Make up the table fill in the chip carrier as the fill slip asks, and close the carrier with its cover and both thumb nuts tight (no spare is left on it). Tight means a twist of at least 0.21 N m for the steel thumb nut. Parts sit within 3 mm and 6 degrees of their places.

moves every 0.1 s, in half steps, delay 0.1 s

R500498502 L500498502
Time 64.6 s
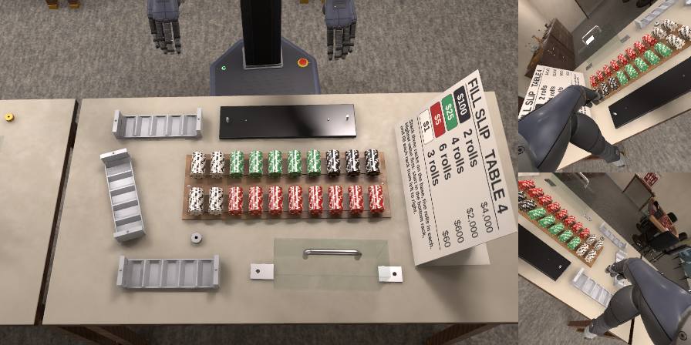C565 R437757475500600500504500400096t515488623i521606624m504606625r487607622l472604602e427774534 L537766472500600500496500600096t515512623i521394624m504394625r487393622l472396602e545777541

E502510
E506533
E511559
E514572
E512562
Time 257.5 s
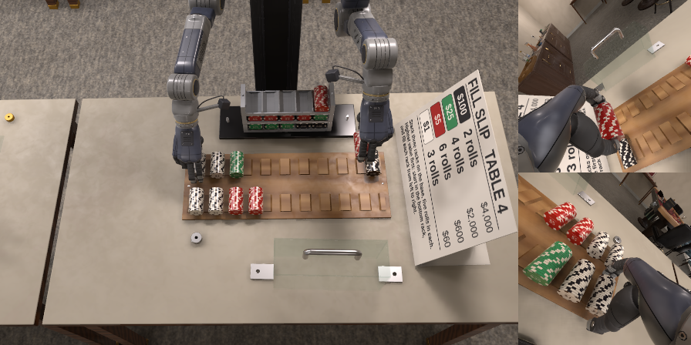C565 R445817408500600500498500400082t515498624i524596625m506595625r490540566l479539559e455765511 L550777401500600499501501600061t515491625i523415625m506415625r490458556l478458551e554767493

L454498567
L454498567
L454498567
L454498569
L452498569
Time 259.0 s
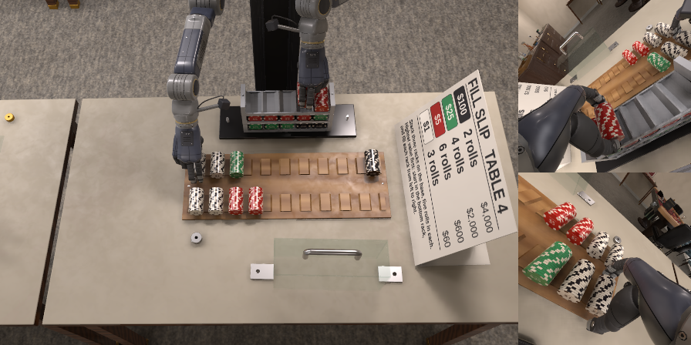C565 R445817408500600500498500400082t515498624i524596625m506595625r490540566l479539559e455765511 L520787443500600500501500600061t515491625i523415625m506415625r490458556l478458551e577757522

L500510502
hold
hold
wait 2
L502500502
L502504502
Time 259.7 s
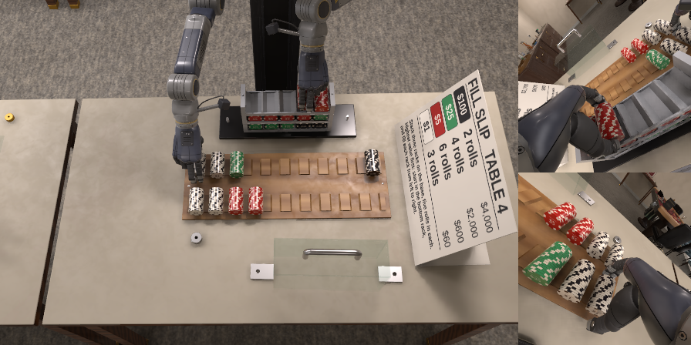C565 R445817408500600500498500400082t515498624i524596625m506595625r490540566l479539559e455765511 L520789443500600500501500600061t515491625i523415625m506415625r490458556l478458551e577756522

L500504502
L500504502
L500504502
L500504502
L500504500
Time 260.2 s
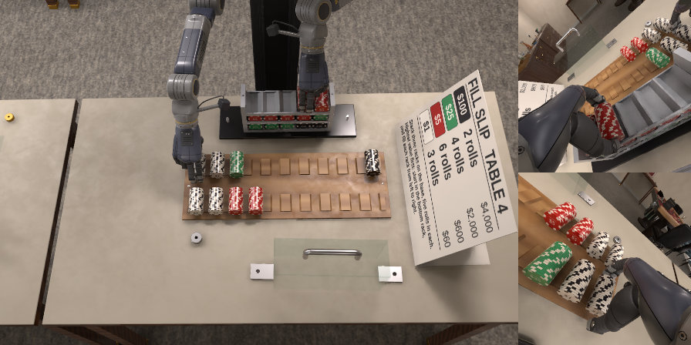C565 R445817408500600500498500400082t515498624i524596625m506595625r490540566l479539559e455765511 L520791444500600500501500600061t515491625i523415625m506415625r490458556l478458551e577756523

L502504500
L500504502
hold
L500502502
L500504502
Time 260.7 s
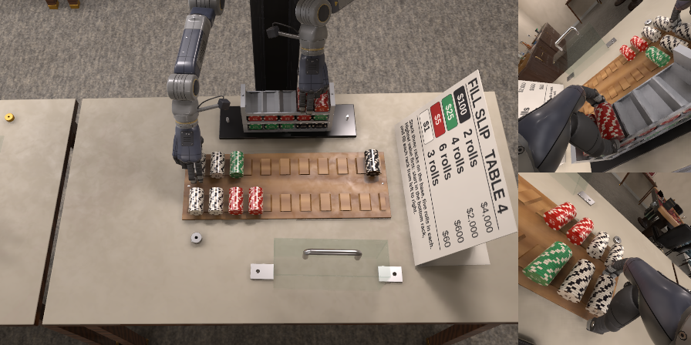C565 R445817408500600500498500400082t515498624i524596625m506595625r490540566l479539559e455765511 L520792443500600500501500600061t515491625i523415625m506415625r490458556l478458551e578756523

L500504502
L500502502
hold
L500498502
hold
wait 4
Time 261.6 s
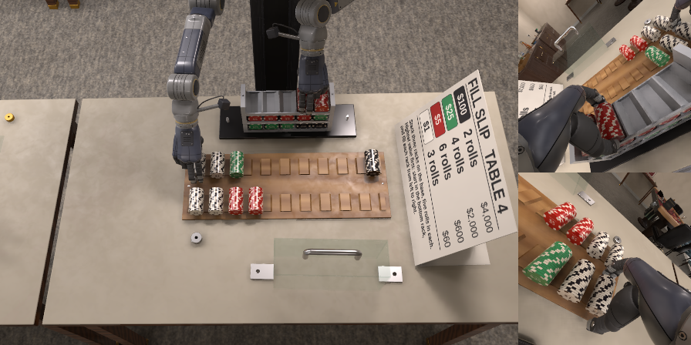C565 R445817408500600500498500400082t515498624i524596625m506595625r490540566l479539559e455765511 L520793443500600500501500600061t515491625i523415625m506415625r490458556l478458551e578756523

L500500502t501488499i499506500m500506500
Lt501500500i500501500m500501500
Lt500502500i500498500m500499500
Lt500502500i500497500m500497500
Lt500503500i500496500m500496500
Lt500508500i500493500m500492500r500501502l500501501
Lt500508500i500493500m500493500r500503503l501503503
Lr500501506l500501504
